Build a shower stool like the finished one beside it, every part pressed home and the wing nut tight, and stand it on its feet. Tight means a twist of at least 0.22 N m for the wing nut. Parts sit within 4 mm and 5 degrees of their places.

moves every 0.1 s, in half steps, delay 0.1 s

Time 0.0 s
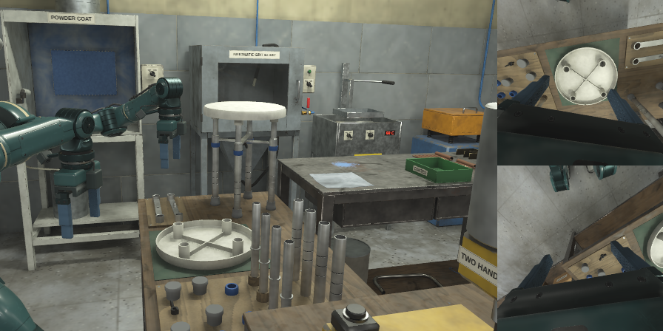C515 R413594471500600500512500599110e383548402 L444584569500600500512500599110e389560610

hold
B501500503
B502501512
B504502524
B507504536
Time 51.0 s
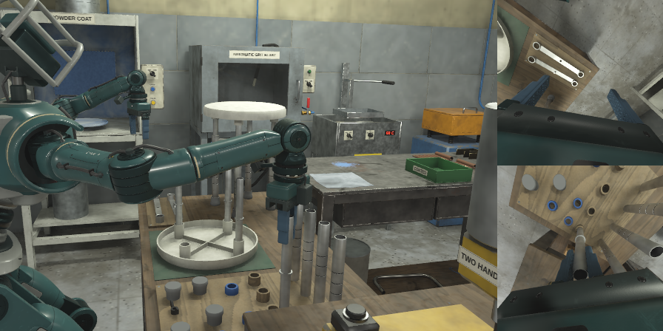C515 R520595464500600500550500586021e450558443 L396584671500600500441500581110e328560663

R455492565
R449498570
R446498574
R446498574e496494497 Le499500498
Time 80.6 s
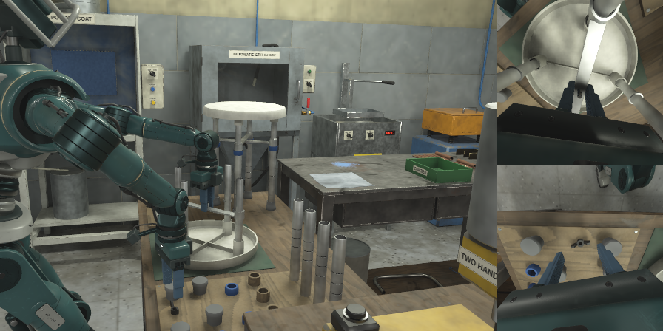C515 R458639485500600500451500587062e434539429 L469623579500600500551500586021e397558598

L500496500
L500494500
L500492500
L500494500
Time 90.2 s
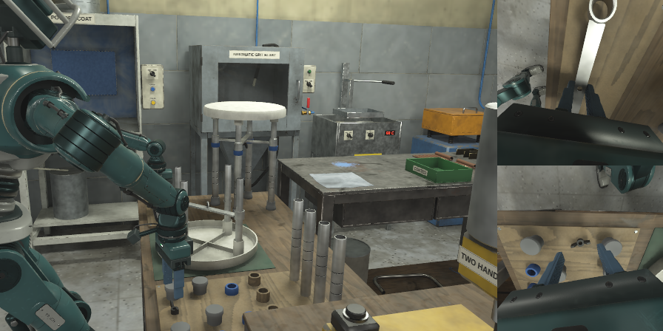C515 R458639485500600500451500587062e434539429 L415646658500600500597500524022e343569655

L500412496
L503408494498502501500
L503406494498504501500e499458514
L505406493500508500500
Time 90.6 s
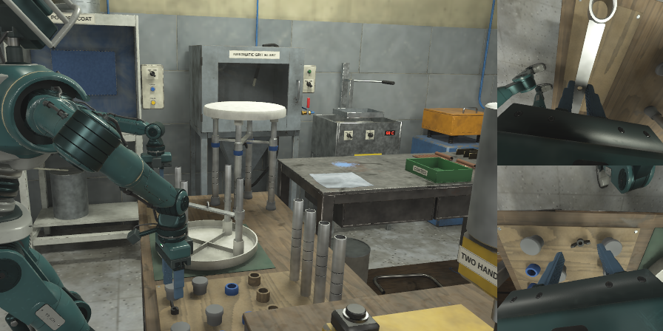C515 R458639485500600500451500587062e434539429 L415625657500600500597500524022e340559659

L507404492500510500500
L508406489500512500500
L510408488500514500500
L512412485500514500500
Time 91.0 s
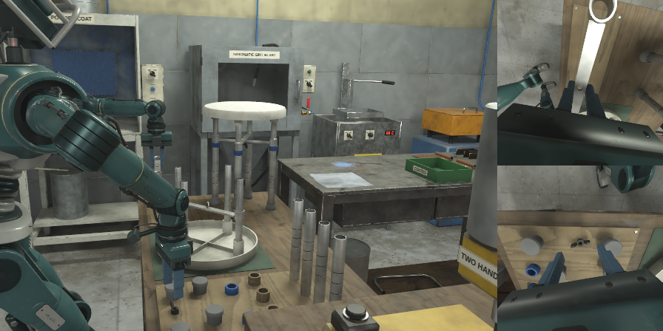C515 R458639485500600500451500587062e434539429 L416607655500600500599500517022e341553660

L516418478498512501500
L522432468500512500500
L527446461500514500500e536472492
L532460454501516502500
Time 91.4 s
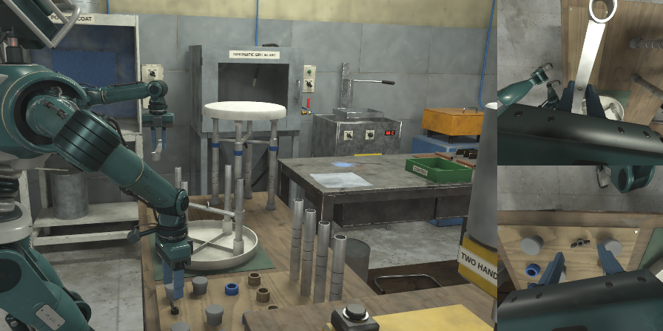C515 R458639485500600500451500587062e434539429 L420590650500600500600500507022e346547660

L536470445500516500500
L546482433500518500500
L552494427500518500500
L555500421500518500500
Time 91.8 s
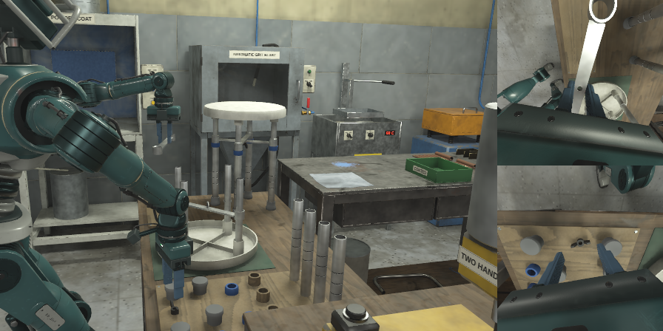C515 R458639485500600500451500587062e434539429 L428583639500600500600500495022e356544656

L554502422499518498500
L554500422499518498500
L554498422500518500500e562488451
L554498422500518500500
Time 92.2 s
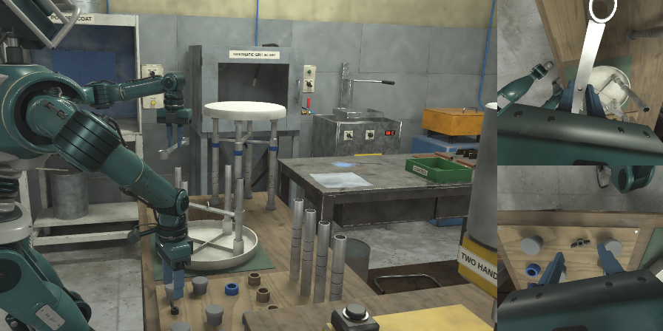C515 R458639485500600500451500587062e434539429 L439584622500600500598500482022e370544648

L554498422500518500500
L552498423499518498500
L552500423499518498500
L554502422500518500500
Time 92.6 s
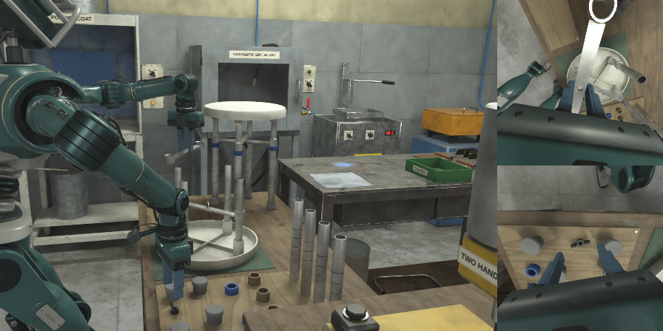C515 R458639485500600500451500587062e434539429 L451583605499600500595501468022e384541635

L556500423502518499500
L556498423501518497500
L551500425499516498500
L541506440499514498500
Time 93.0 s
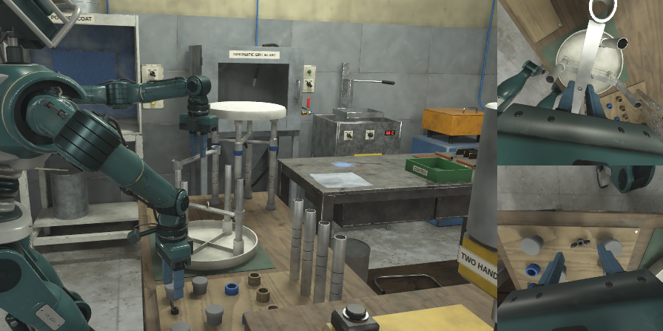C515 R458639485500600500451500587062e434539429 L463583589500600500590501456022e395539617

L528514458502510499500
L515522481
L505526493
L500518500
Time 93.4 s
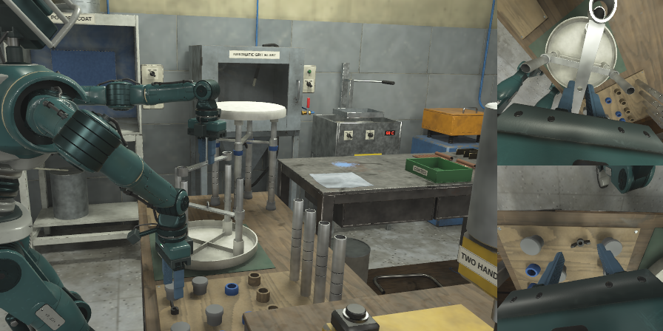C515 R458639485500600500451500587062e434539429 L469586579500600501586501449022e399539604

hold
hold
hold
hold
L502498504
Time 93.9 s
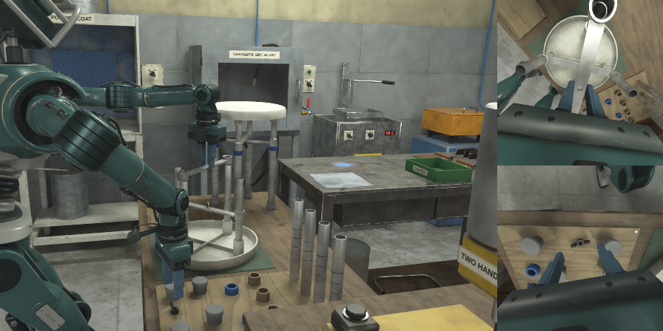C515 R458639485500600500451500587062e434539429 L470589579500600501586500449022e399540604

L503500505498502501500
hold
L500502500
L500504500
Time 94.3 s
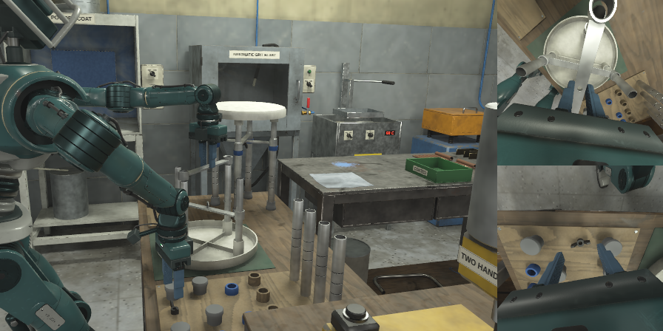C515 R458639485500600500451500587062e434539429 L470589580499600500586500449022e399540604

hold
L501506502
L500508500
L500510500
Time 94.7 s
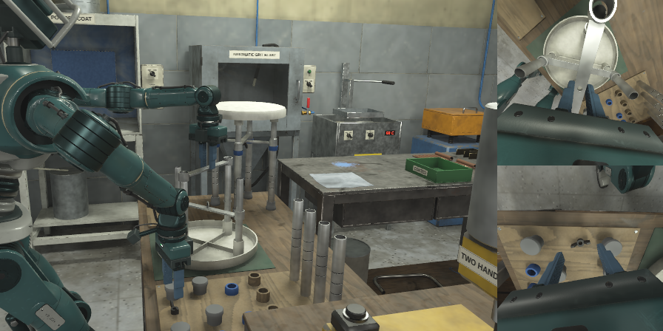C515 R458639485500600500451500587062e434539429 L470590580499600500586500449022e399541604

L500512500
L498514501
L499514503
hold
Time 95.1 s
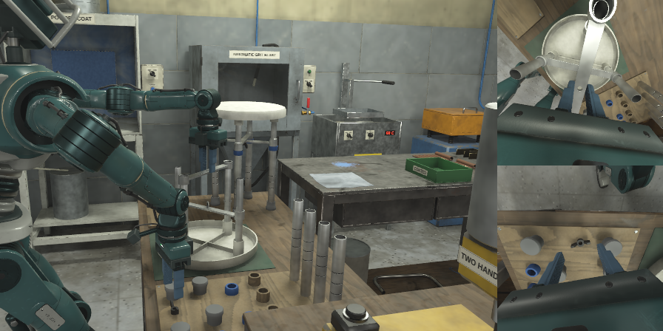C515 R458639485500600500451500587062e434539429 L470593580500600500586500449022e399542604

hold
hold
L498506501502500499500e498496505
L498514501504500498500
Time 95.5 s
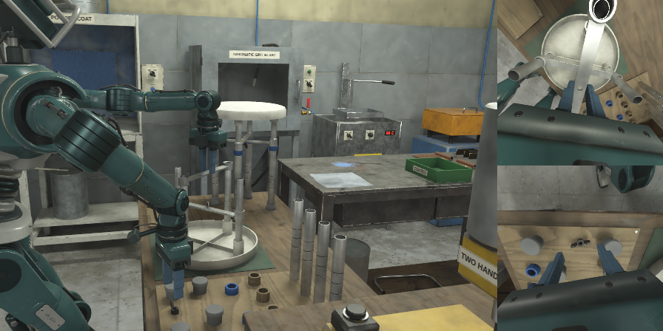C515 R458639485500600500451500587062e434539429 L470593580500600500586500449022e399543604

L501520502
L501528502
L498534501
L498536501
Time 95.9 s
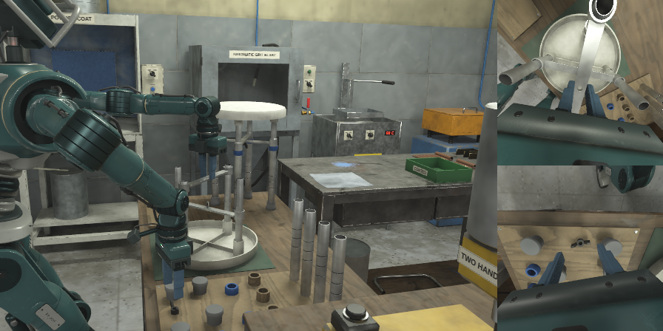C515 R458639485500600500451500587062e434539429 L470599580500600501586500449022e399544604

L498536501
L501534502
L501536502
L498536501
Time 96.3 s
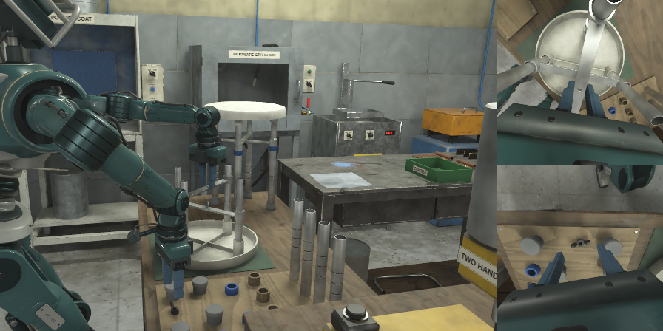C515 R458639485500600500451500587062e434539429 L470606580500600501586500449022e398548603

L498532501
L499528503
L499522503
L498518501
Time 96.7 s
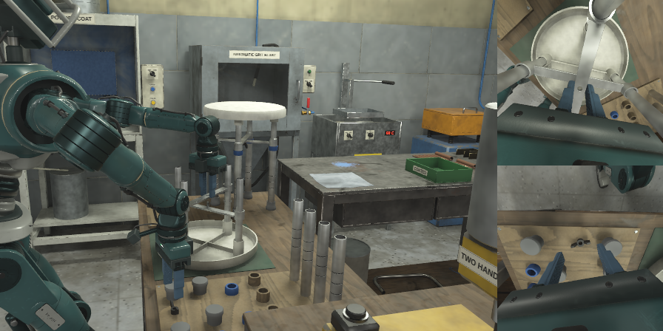C515 R458639485500600500451500587062e434539429 L470613580501600501586500449022e398552602

L498514501
L500512500
L500512500
L498510501
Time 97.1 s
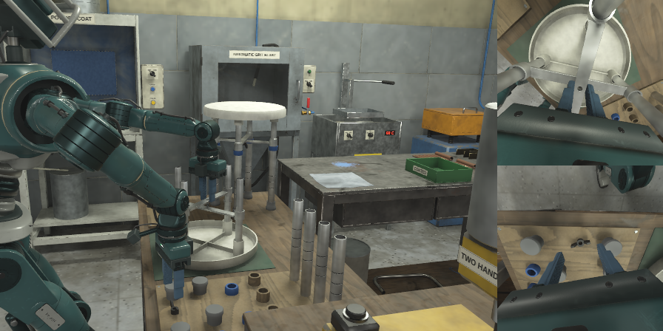C515 R458639485500600500451500587062e434539429 L470616580501600501586500449022e398554601

L498508501
L499508503
hold
hold
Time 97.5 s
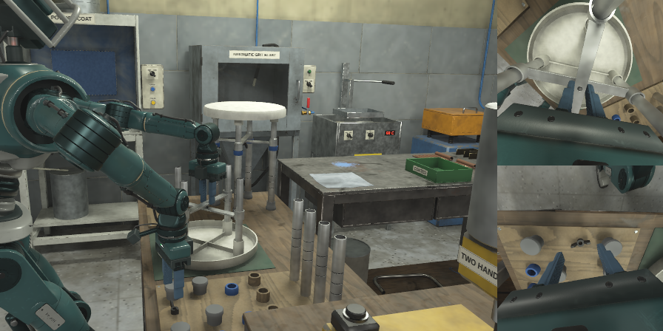C515 R458639485500600500451500587062e434539429 L470618580501600501586500449022e398554600

hold
L500504500
L500510500
L501512502
L501510502
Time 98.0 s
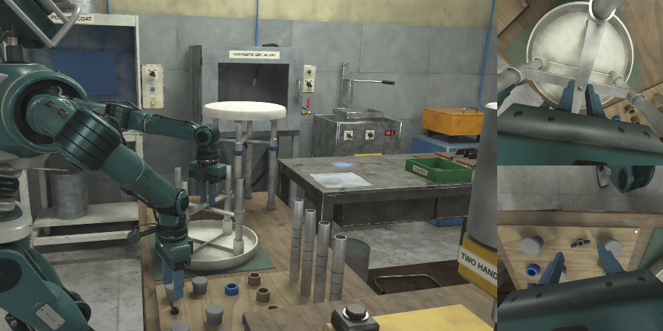C515 R458639485500600500451500587062e434539429 L470619580501600501586500449022e398555600

L499510503
L499510503
L499508503
L501512502
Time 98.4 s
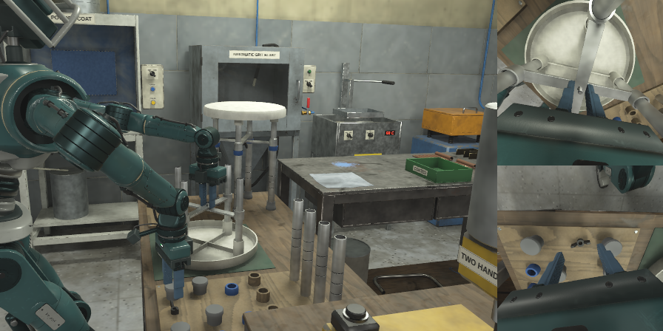C515 R458639485500600500451500587062e434539429 L470621580501600501586500449022e398556599

hold
L501514502
hold
hold
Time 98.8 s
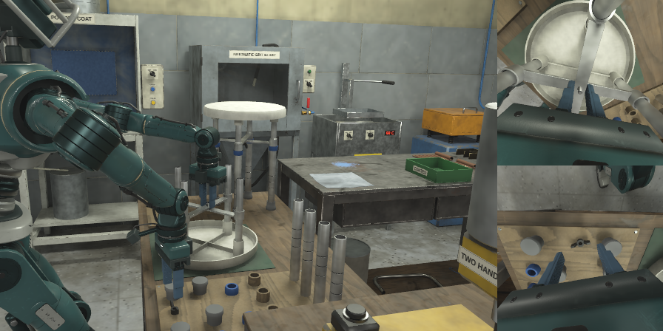C515 R458639485500600500451500587062e434539429 L470621580500600501586500449022e398556598

hold
L498510501
L498506501
L498502501
L498496501
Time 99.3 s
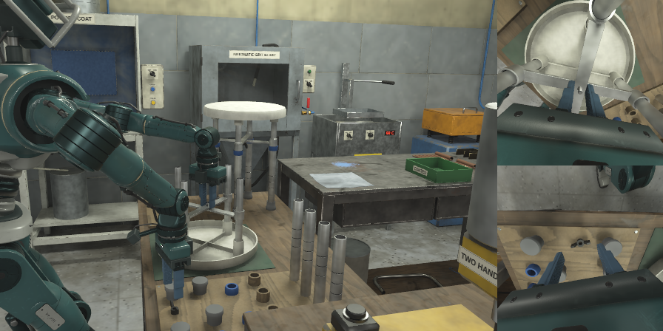C515 R458639485500600500451500587062e434539429 L470621580501600501586500449022e398556599

L498492501
L498490501
hold
hold
